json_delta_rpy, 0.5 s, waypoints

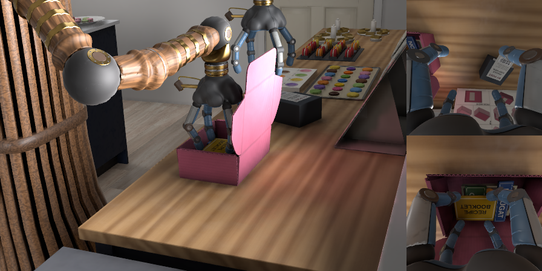R 507 -17 879, 1 0 -100, 72 69 1, 91, tips 0 -55 179, 54 -3 178, -3 55 179, -54 3 178. L 522 324 1006, 0 0 -100, -71 71 0, 152, tips 0 86 179, 87 0 178, 0 -86 179, -86 0 179. Base. Camera 1049 -1338 1411, -38 86 -34, 92 39 -5

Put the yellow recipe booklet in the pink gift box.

{"right": {"position": {"x": -2.6, "y": 1.1, "z": -10.0}, "grip": 0.39, "thumb": {"thumb_x": 0.0, "thumb_y": 5.0, "thumb_z": -1.1}, "index": {"index_x": -6.5, "index_y": 3.2, "index_z": -1.5}, "middle": {"middle_x": 2.8, "middle_y": -7.6, "middle_z": -1.7}, "ring": {"ring_x": 6.9, "ring_y": -3.4, "ring_z": -1.6}}, "left": {"position": {"x": -0.1, "y": -0.3, "z": 0.1}, "rotation": {"roll": 0.1, "pitch": -0.2, "yaw": -0.9}, "index": {"index_x": -0.4, "index_y": 0.1, "index_z": 0.0}, "middle": {"middle_x": -0.7, "middle_y": -0.5, "middle_z": -0.1}, "ring": {"ring_x": 0.0, "ring_y": -0.1, "ring_z": 0.0}}, "base": {"forward": 0.3, "left": 0.0, "turn_left": 0.0}}
